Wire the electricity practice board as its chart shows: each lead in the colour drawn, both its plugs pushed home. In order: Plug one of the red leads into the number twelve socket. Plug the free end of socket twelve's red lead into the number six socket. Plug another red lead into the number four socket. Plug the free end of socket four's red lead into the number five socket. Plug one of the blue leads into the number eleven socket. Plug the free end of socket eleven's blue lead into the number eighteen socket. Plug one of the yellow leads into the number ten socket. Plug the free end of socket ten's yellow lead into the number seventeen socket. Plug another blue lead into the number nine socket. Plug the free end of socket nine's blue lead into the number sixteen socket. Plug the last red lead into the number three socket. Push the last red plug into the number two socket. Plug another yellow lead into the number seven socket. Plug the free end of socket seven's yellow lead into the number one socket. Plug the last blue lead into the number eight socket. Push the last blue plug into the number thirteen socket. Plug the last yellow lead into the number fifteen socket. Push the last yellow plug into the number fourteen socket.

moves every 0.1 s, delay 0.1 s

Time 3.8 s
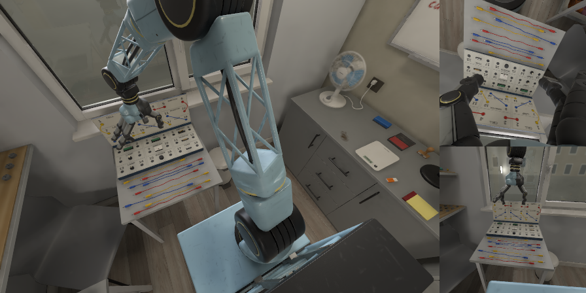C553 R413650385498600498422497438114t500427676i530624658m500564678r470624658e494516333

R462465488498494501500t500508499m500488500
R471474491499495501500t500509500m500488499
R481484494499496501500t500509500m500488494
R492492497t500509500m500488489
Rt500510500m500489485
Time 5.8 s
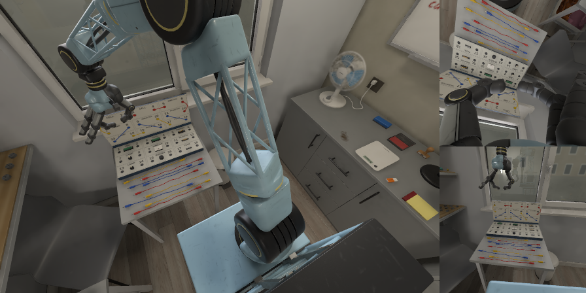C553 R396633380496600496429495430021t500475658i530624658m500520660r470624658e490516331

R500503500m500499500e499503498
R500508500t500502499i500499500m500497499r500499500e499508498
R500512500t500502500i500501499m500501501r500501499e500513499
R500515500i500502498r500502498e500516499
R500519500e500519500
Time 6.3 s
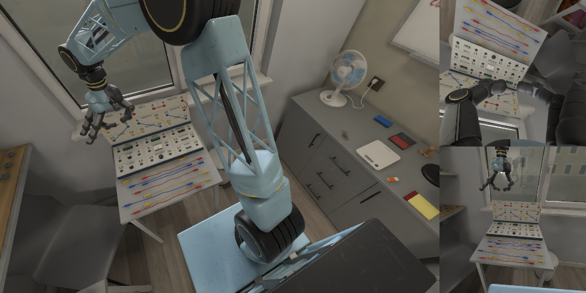C553 R396633380496600496429495430018t500477658i530621660m500518659r470621660e490516330

R500523499i500504496r500504496e500521501
R500526499e499522501
R500525500e499522501
R500521500i500504496r500504496e500521500
R501521500e500521500
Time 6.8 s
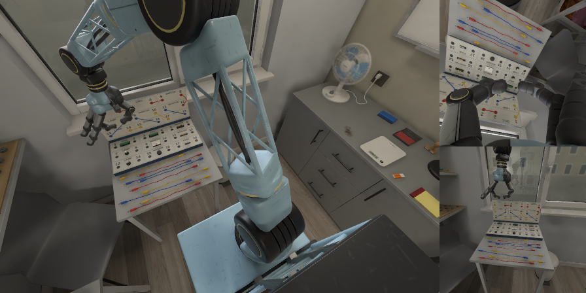C553 R396635379496600496429495430019t500478658i530622660m500520660r470622660e489517331

R501521500e500521500
R500520500e500521500
R500520500e500521500
R500521500e500521500
R500521500e500521500
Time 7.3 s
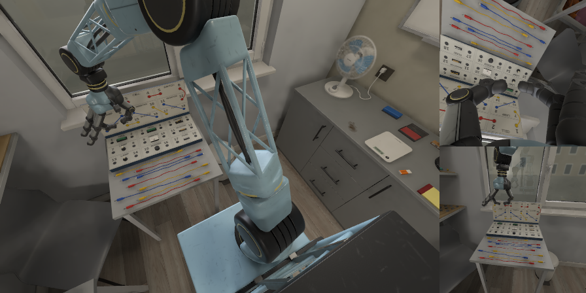C553 R396634380496600496429495430019t500478658i530622660m500520660r470622660e490517331

R500521500e500521500
R500520500e500521500
R500520500e500520499
R500521500e500520500
R501520500e500520500
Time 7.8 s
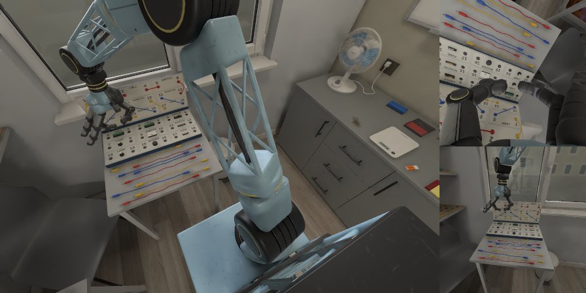C553 R396634380496600496429495430019t500478658i530622660m500520660r470622660e489517331

R501519500e501520500
R500520500e500521500
R500520500e500521500
R500521500e500521500
R500520500e500521500
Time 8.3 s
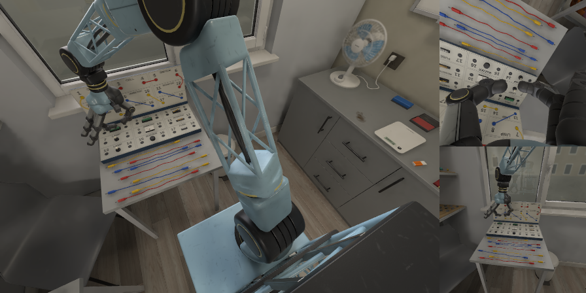C553 R396634380496600496429495430019t500478658i530622660m500520660r470622660e490518331

R500520500e500521500
R500521500e500521500
R501520500e500521500
R500521500e500521500
R500521500e500521500
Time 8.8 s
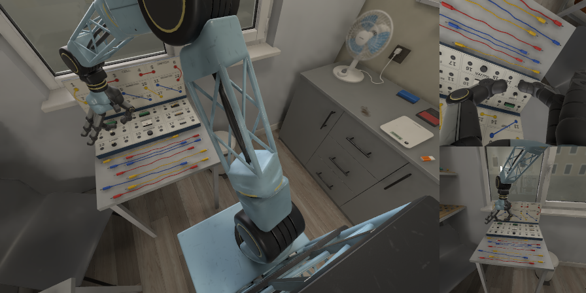C553 R396634380497600496429495430019t500478658i530622660m500520660r470622660e490517331

R500521500e500521500
R500520500e500520499
R500518500e501520499
R500515500e502520498
R501511500e502515498
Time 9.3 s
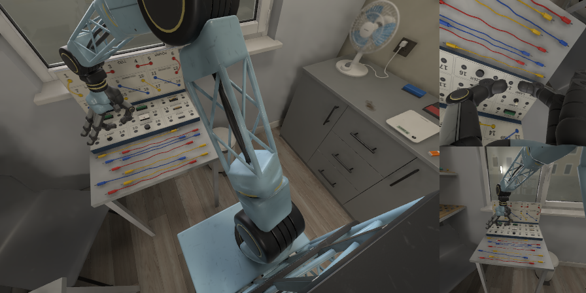C553 R396634380496600496429495430019t500478658i530622660m500520660r470622660e490517331

R501507500e501508499
R500503500e500502500
Re499500501
hold
hold
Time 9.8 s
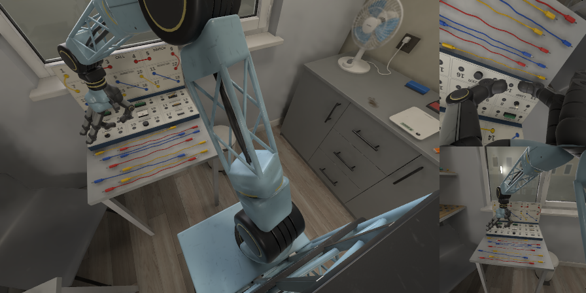C553 R396633380496600496429495430019t500478658i530622660m500520660r470622660e490516330

hold
R499503495500494500500
R497506489500486500500
R494510482500476500500
R491514475500466500500
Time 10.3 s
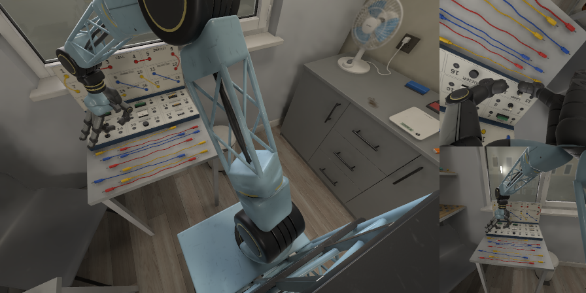C553 R395635376497600496440495420019t500478658i530622660m500520660r470622660e490516331

R490517471500460500500
R490518469499459500500
R490519469499459500500
R490521469499461500500
R490526472499468500500
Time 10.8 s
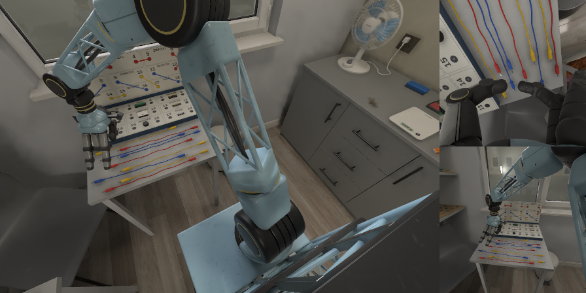C553 R389644360502600494511494401019t500478658i530622660m500520660r470622660e487520335

R492531477499476500500
R494528484500486501500
R496520491500493501500
R499509496
R500504499
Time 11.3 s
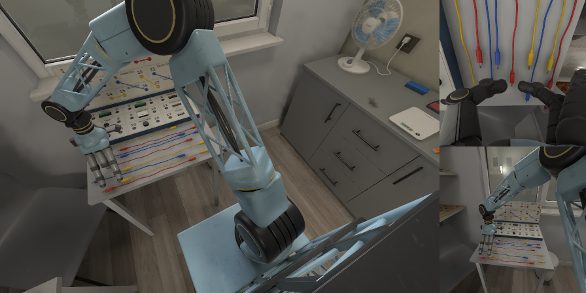C553 R385657351503600494542493410019t500478658i530622660m500520660r470622660e480526340

hold
hold
hold
R501505500
R501511499
R501516499
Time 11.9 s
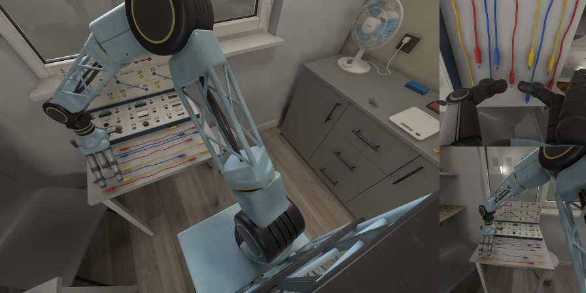C553 R386658351503600494542493409019t500478658i530622660m500520660r470622660e480527340

R501518498
R501515498
R500510499
R500504500
hold
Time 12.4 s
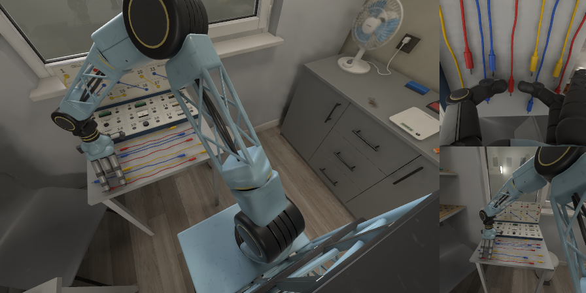C553 R386666350503600494542493409019t500478658i530622660m500520660r470622660e477529342

hold
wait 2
R501501500
R501503501
R500504501
R500504500
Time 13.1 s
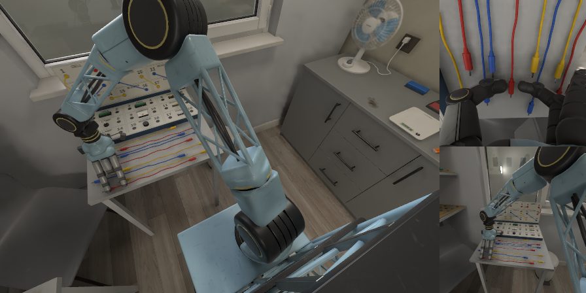C553 R386667350503600494542493409019t500478658i530622660m500520660r470622660e477530342

R500504500
R500505500
R500499500
hold
hold
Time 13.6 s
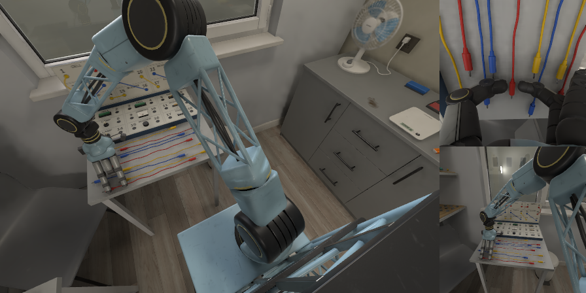C553 R386668350503600494542494409018t500478658i530622660m500520660r470622660e476530343

hold
hold
R501500500
hold
hold
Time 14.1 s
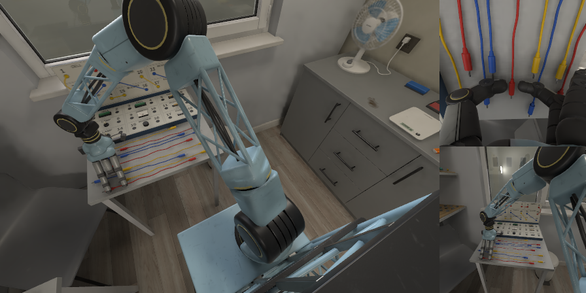C553 R386668350503600494542493409019t500478658i530622660m500520660r470622660e476530343

R500500500
hold
hold
hold
hold
R502500501t500503500i500503497m500497500r500503497
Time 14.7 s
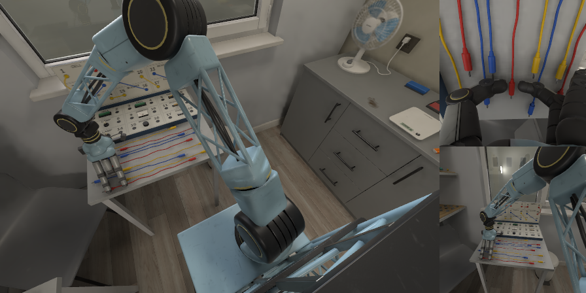C553 R386668350503600494542493409019t500478658i530622660m500520660r470622660e476530343

R503499502t500505500m500495500
Rm500495500
Rt500504500m500495500
Rt500504500m500495500
Rm500495500
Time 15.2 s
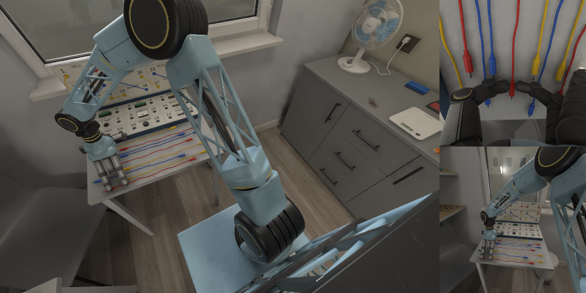C553 R387668351503600494542493409008t500483658i530621661m500514660r470621661e477530343

Rt500504500m500495500
Rt500501498i500503497m500496497r500503497
R501496499t500503497i500499500m500492495r500499500
R502490498500501500500t500502497i500497502m500495496r500497502
R507478495500503500500t500503498m500495498
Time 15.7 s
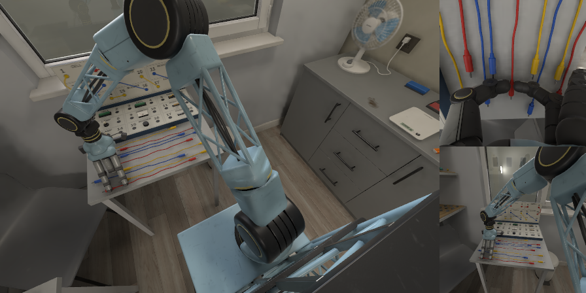C553 R387667351503600494542493409004t500484658i530618663m500511660r470618663e477529343

R513466490500505500500t500504498i500501500r500501500
R522457482500512499500i500502498m500494497r500502498
R529455476499520498500t500505498i500502499m500493497r500502499
R534458474499525498500t500506497i500497502m500492496r500497502
R536463473499527497500i500493505m500491495r500493505
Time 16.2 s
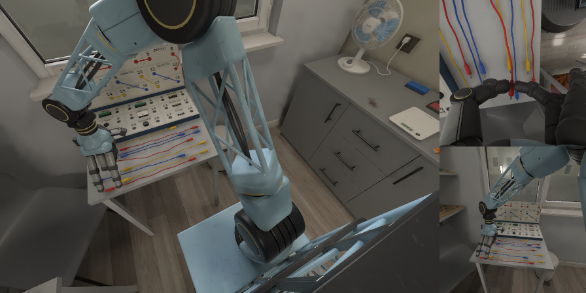C553 R398647342502600494520493402004t500484658i530615665m500511660r470615665e489516330

R536465473499529497500
R536467472499529497500t500507496i500494504m500489494r500494504
R537468475498529497500t500508496i500495503r500495503
R539469481497529496500
R539476497496525495500i500496502m500488494r500496502
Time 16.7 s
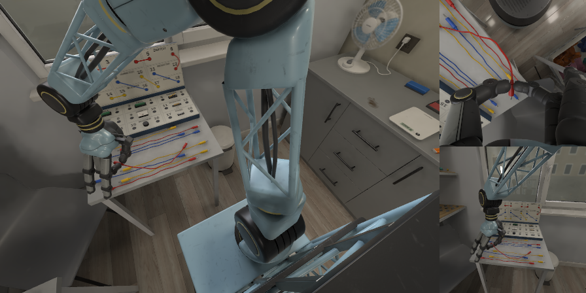C553 R418629328502600491466492406004t500484658i530606671m500511660r470606671e509502304

R536486520495520494500i500495502r500495502
R532496541493516493500
R530502553492513493500i500495503m500488493r500495503
R530505558491512493500i500494503r500494503
R531505559492512493500
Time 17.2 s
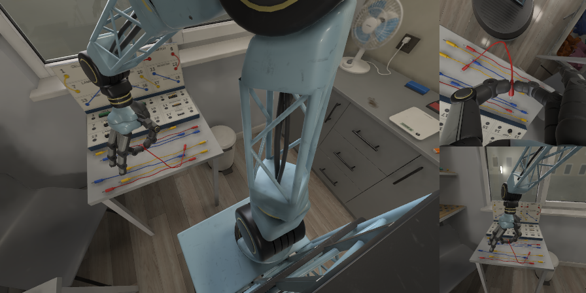C553 R438624348508597477435488425004t500484658i530599675m500511660r470599675e515501305

R531505558492511494500
R530504558492511494500
R530505560492511495500
R532505559492511495500
R532507557491511496500
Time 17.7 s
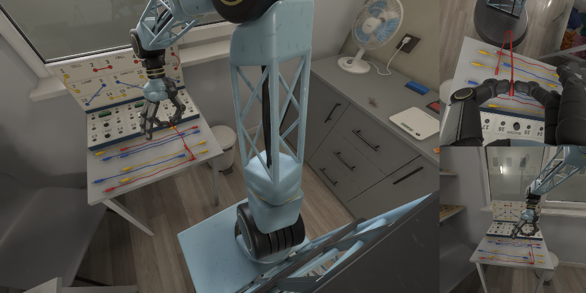C553 R453626376510592462421484441004t500484658i530596676m500511660r470596676e514507324

R529510556491510496500
R526519552492508496500
R521531544493506497500
R516542537493504498500
R513550533493502498500
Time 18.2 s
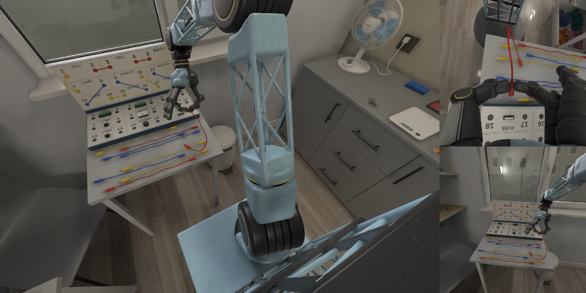C553 R467637403508584446412481457003t500484658i530596676m500511660r470596676e514521350

R510550527494501499500
R506544519496500499500
R504532510
R502519504500500500500
R501509501
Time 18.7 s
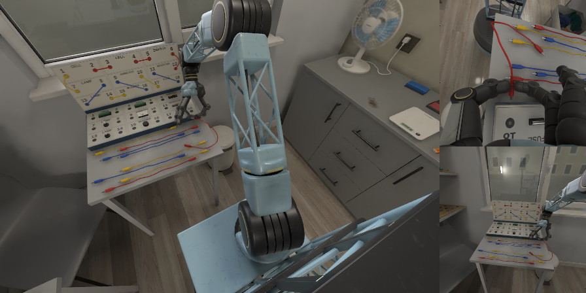C553 R471659414509578439411479460003t500484658i530596676m500511660r470596676e512540371

hold
R499500500501500500500
hold
hold
hold
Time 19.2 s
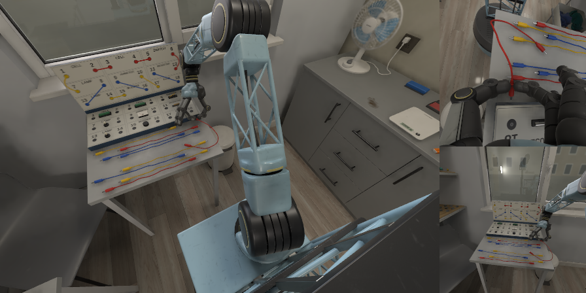C553 R471660414509579439411479460003t500484658i530596676m500511660r470596676e512541372

R500500499
hold
hold
R498499502
R496497504501500500500
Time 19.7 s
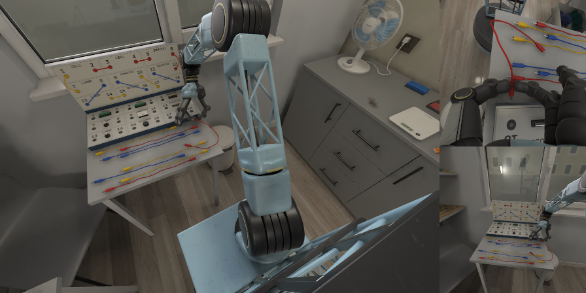C553 R471660414509579439411479460003t500484658i530596676m500511660r470596676e512541372

R495494506503500500500
R496491506505501501500
R496489507513502503500
R496489507521504505500
R497488505527504506500e520457458
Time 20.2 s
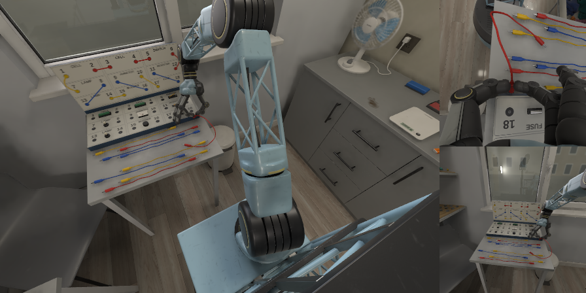C553 R468656417505587451410482459004t500484659i530596676m500511661r470596676e512537368

R498491506530504507500e526458454
R497493507531504508500e519462451
R496494507530503507500
R496491506523502506500
R498487505515501504500
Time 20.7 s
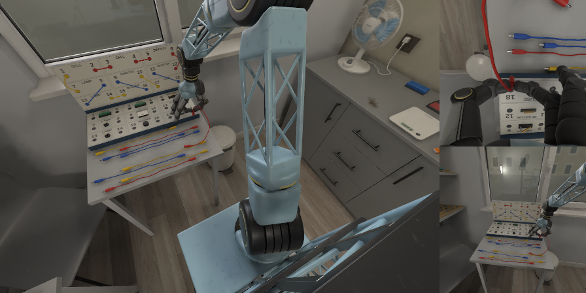C553 R466652422492600500409493459004t500484659i530596676m500511661r470596676e521516345

R496485509508500502500
R491485517
R486489530
R482494542
R480500545
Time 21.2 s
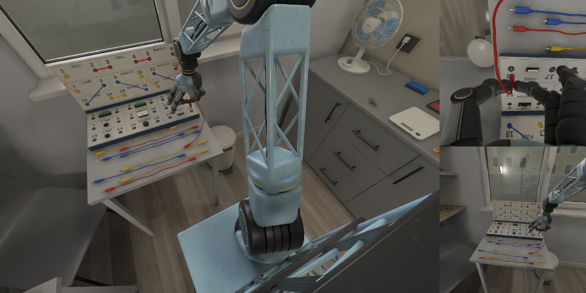C553 R461645432489599510409494459004t500484659i530596676m500511661r470596676e520514340

R483505541
R488507528
R493507514
R498504504
hold
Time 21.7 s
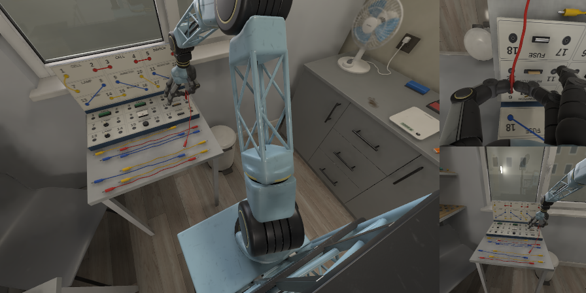C553 R455648448490599510409494459004t500484659i530596676m500511661r470596676e515524354

hold
hold
hold
hold
hold
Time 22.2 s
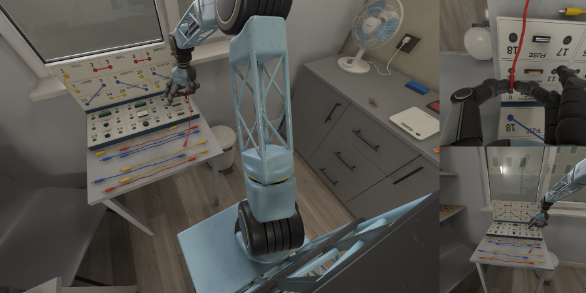C553 R455648448489599510409495459004t500484659i530596676m500511661r470596676e515524354

hold
hold
hold
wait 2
R500502500499500498500
R499504499499500497500
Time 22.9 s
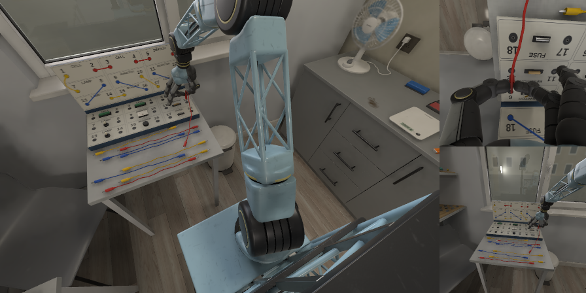C553 R455648448489599510409495459004t500484659i530596676m500511661r470596676e515524354

R499505499499500497500
R500503499
R500502501
R500503501
R499504501
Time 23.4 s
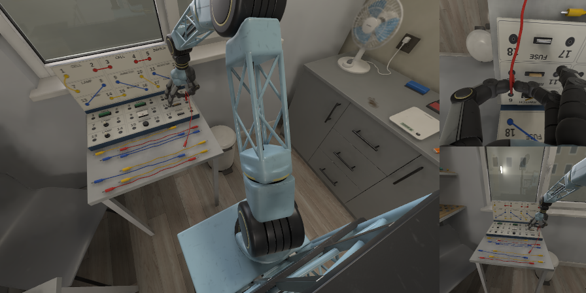C553 R454650448493599509409497459004t500484659i530596676m500511661r470596676e513525356

R499504500
R500503500
R500503499
hold
hold
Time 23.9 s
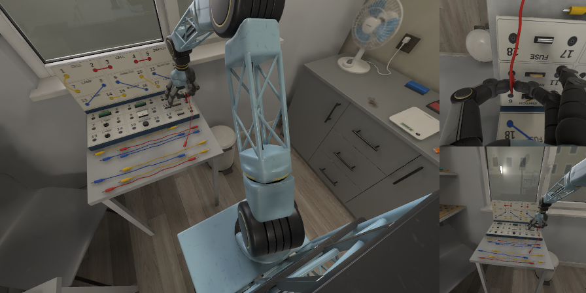C553 R454651448493599509409497459004t500484658i530596676m500511661r470596676e512526356

R500504499
R500507499t500512493m500482489
R500509500t500514492m500479487
R500510500m500478486
R500511500
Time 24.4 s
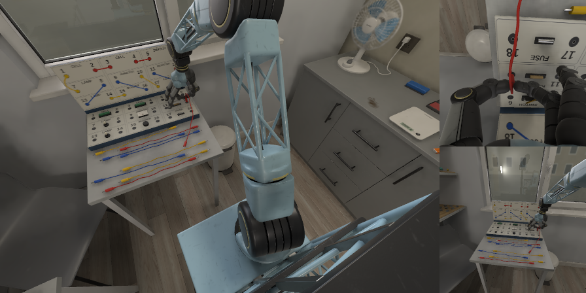C553 R454653448493599509409497459004t500484658i530596676m500511661r470596676e512526357

R500511500i500499500r500499500
R500509500
hold
hold
hold
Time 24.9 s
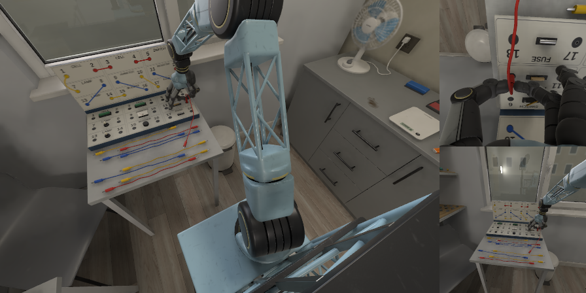C553 R454654448493599509409497459004t500484658i530594676m500511660r470594676e512527358

hold
R499506500t500507496m500488494
R499504499t500501500m500499500
R499501499t500499500m500501500
R499496499499499500500
R500485499t500498500m500502500
R501472496499500501500m500502500
R501462484t500495500i500510495m500506500r500510495
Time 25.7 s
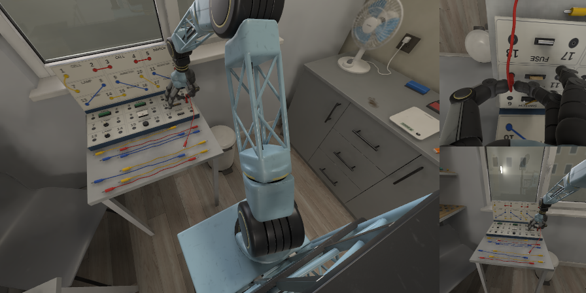C553 R454652447493599508409497458006t500483659i530594676m500512660r470594676e513526356

R498459470498500501500t500493500i500517491m500508500r500517491
R494470454496500500500t500495500i500517491r500517491
R492485443495500499500i500516490r500516490
R490497436494500498500i500514489r500514489
R489501434494499497500i500512491r500512491
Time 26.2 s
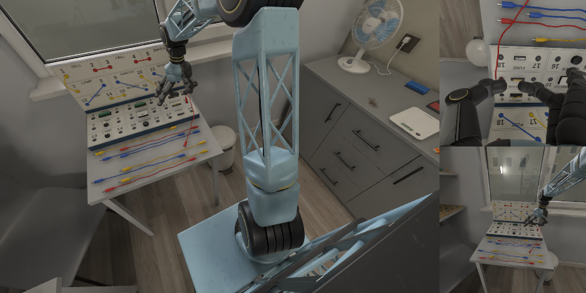C553 R452636429492600504409495459020t500477658i530612667m500520660r470612667e516514340

R492504445
R494505460496500499500r500504497
R497503479497500499500i500501499r500501499
R499502494
R500500499
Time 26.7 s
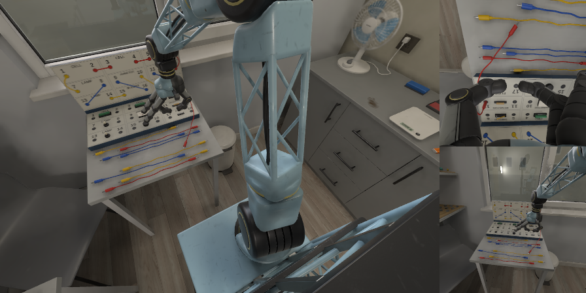C553 R449637404495600498409495459021t500476658i530624657m500521660r470624657e515509328

hold
hold
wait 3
R500500499
hold
hold
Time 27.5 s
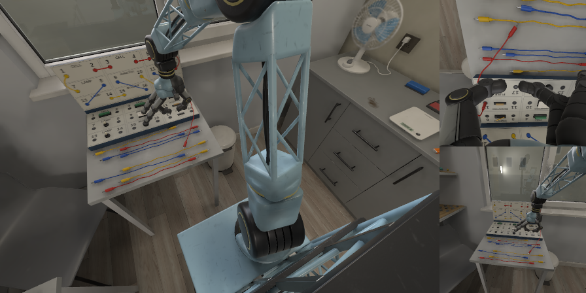C553 R449637403496600497409495459021t500476658i530624657m500521660r470624657e515509329

hold
R502499496496504499500t500502500m500499500
R504497490491510498500
R509494482484517497500
R513492476478523496500
R515494473475525498500
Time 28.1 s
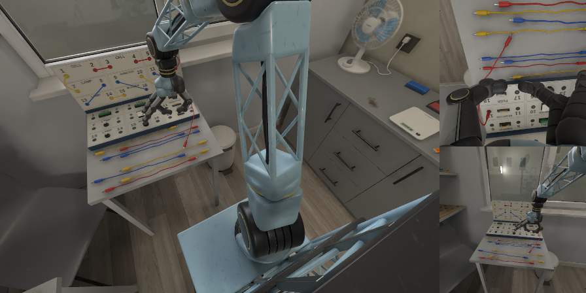C553 R451635399497599485404493473019t500478658i530624657m500520660r470624657e515509330

R516500474475525500500
R515513478480520502500
R511528483486514502500
R508541487492508501500
R506546491497504501500
